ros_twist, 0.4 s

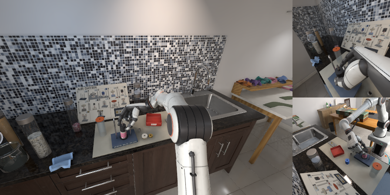R 639 139 114, -41 59 -69, 82 58 0, 28, tips 22 32 176, 22 101 178, 9 62 105, -14 57 94, -30 55 84. Camera 31 135 618, 86 -20 -46, -23 -97 0

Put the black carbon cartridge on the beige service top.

twist: {linear: {x: 0.000, y: 0.000, z: 0.000}, angular: {x: 0.00, y: 0.00, z: 0.00}}
gripper: {position: 0.018}
thumb: {thumb_x: -0.002, thumb_y: 0.013, thumb_z: 0.000}
index: {index_x: -0.001, index_y: -0.010, index_z: -0.001}
middle: {middle_x: 0.000, middle_y: 0.000, middle_z: 0.000}
ring: {ring_x: 0.000, ring_y: 0.000, ring_z: 0.000}
little: {little_x: 0.000, little_y: 0.000, little_z: 0.000}
